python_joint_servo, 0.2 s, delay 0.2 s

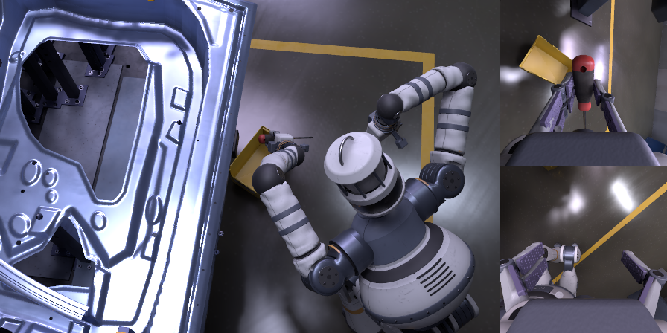R joints 168 50 103 130 -49 -103 88, 323 -170 644, -1 0 -100, 0 -100 0, 120. L joints 162 -3 37 96 50 36 4, 626 -10 412, 66 -16 -74, 56 -55 62, 31. Torso joints 63. Camera -116 551 2283, 35 -21 -91, -61 -79 -5
right.servo_j([2.940, 0.875, 1.798, 2.272, -0.848, -1.801, 1.530])
right.gripper.move(0.120)
left.servo_j([2.821, -0.054, 0.640, 1.682, 0.870, 0.632, 0.074])
left.gripper.move(0.031)
torso.move(0.063)

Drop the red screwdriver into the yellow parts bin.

right.servo_j([2.951, 0.876, 1.842, 2.300, -0.823, -1.806, 1.570])
left.servo_j([2.855, -0.042, 0.654, 1.732, 0.832, 0.671, 0.114])
left.gripper.move(0.000)
torso.move(0.025)
